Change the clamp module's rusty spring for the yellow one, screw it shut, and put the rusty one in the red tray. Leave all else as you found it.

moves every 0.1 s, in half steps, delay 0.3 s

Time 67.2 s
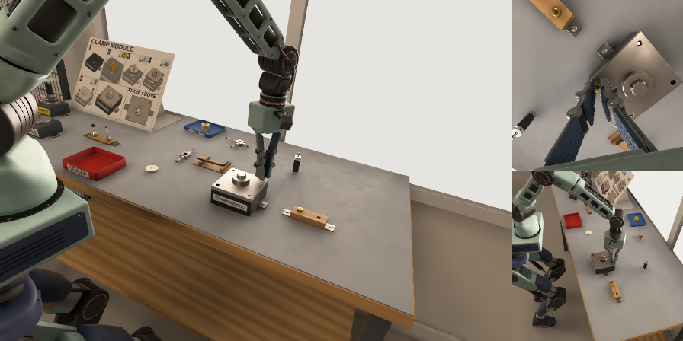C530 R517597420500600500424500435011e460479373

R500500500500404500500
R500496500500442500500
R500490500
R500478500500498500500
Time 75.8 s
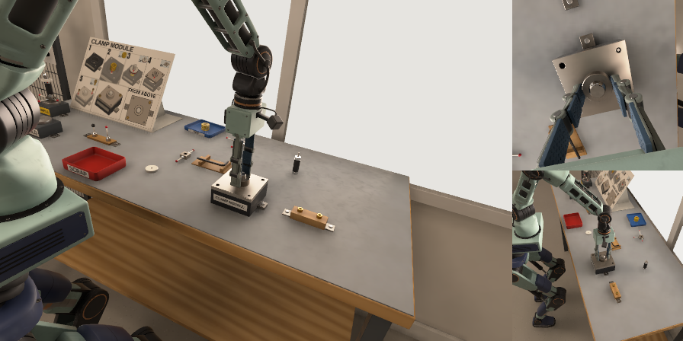C530 R503598415500600500458500409046e454473366

R500450500
R502446496
R518450477
R535458454
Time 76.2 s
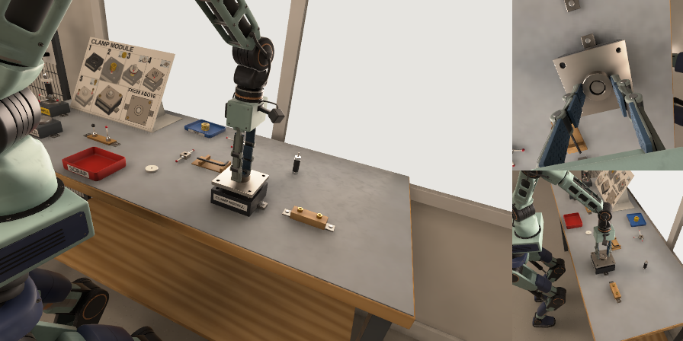C530 R503593415499600500458500409046e451472365

R545466431
R549466423
R553478418
R555498423e525514466
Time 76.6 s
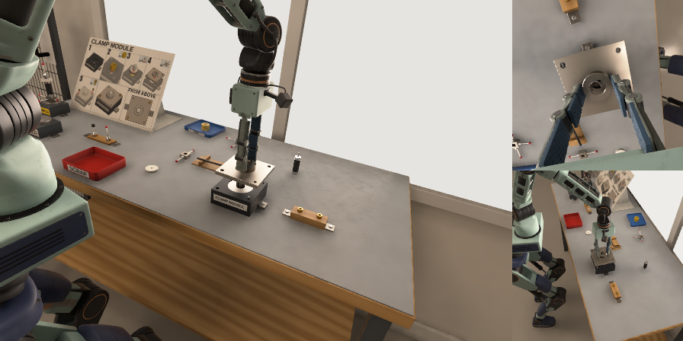C530 R507584410499600500459500409046e447469361

R549532433e540524470
R541560444e546530478
R526576461e546532488
R516576471e542532493
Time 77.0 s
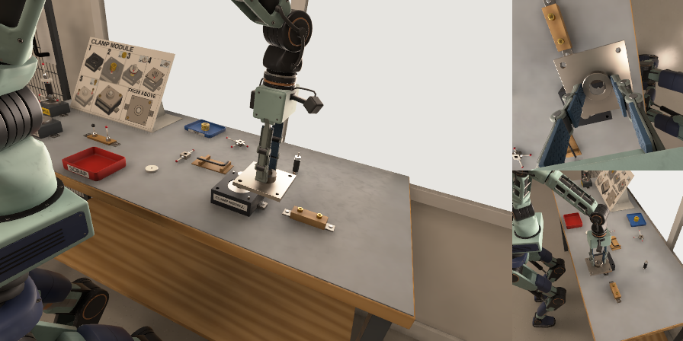C530 R518581393499600501459500409046e449470354

R508568481e538528497
R504554492e530524500
R500538497e521518504
R498524501
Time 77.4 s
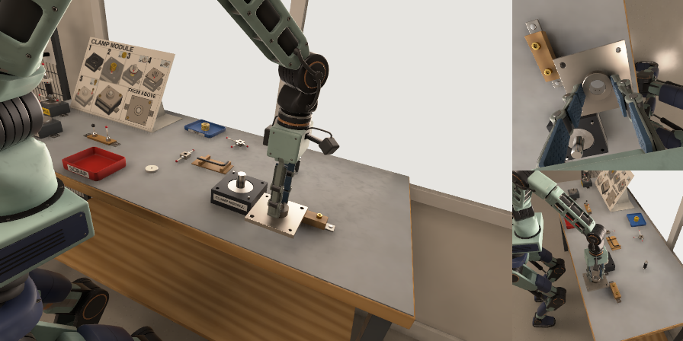C530 R525597383499600500458500409046e460477351

R498510501
R498504501
hold
hold
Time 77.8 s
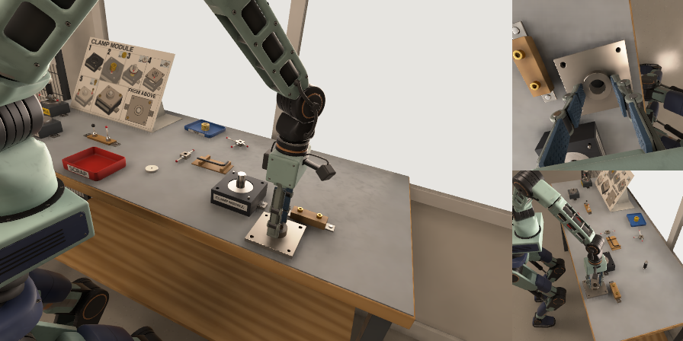C530 R526608382500600501458500409046e465481351

R498510501501500502516
hold
hold
hold
R499488498
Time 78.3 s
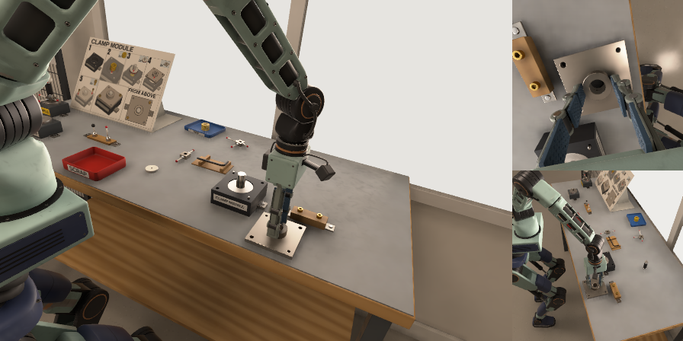C530 R526608382500600501458501409048e465482351

R500470500
R496448505500500500482
R489432516
R476432531
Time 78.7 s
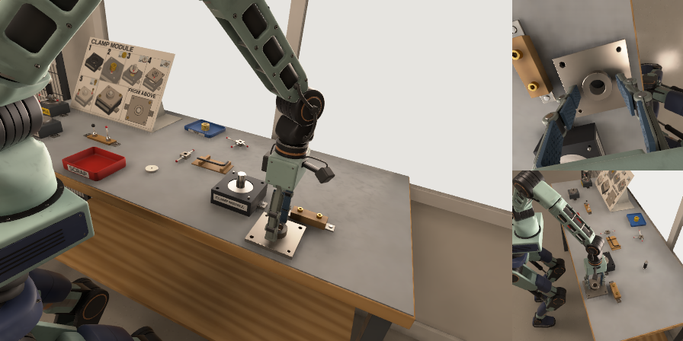C530 R526607382499600501458501409062e464481350

R459442548498500501500
R449454566
R447468575
R447480580
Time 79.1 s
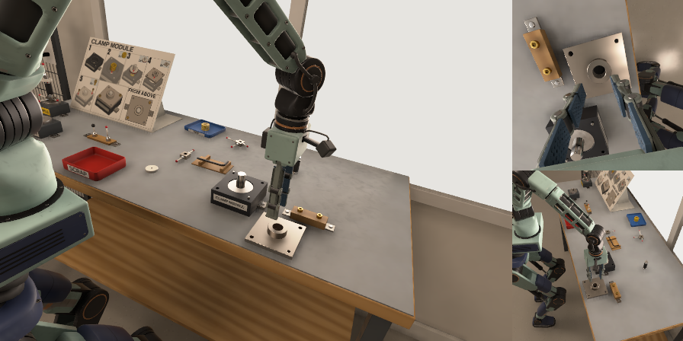C530 R522593387500600501458501409044e455474353

R447486582
R453498573
R463514558
R476518535
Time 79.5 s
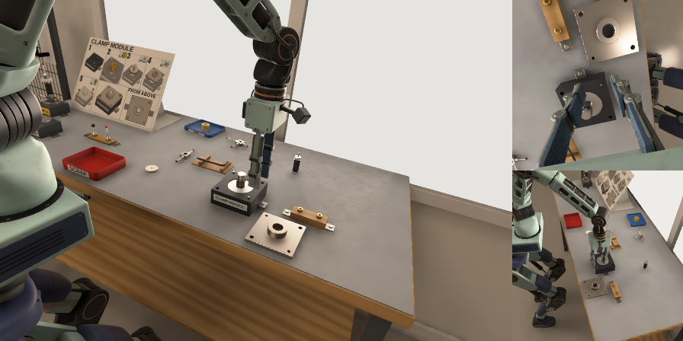C530 R512587401500600500458500409044e450471358

R491510514
hold
R500500500
hold
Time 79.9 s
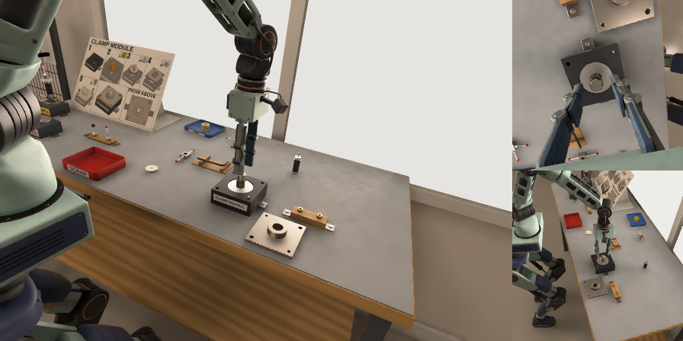C530 R503589414499600500458500409044e449471364

R498510501
R497526502
R497536502
R498536501
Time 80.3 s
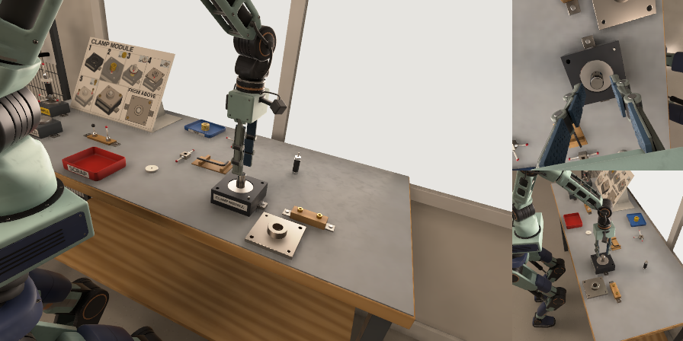C530 R503589414499600500458500409044e449471364

R500528500
R498518501
R498508501
hold
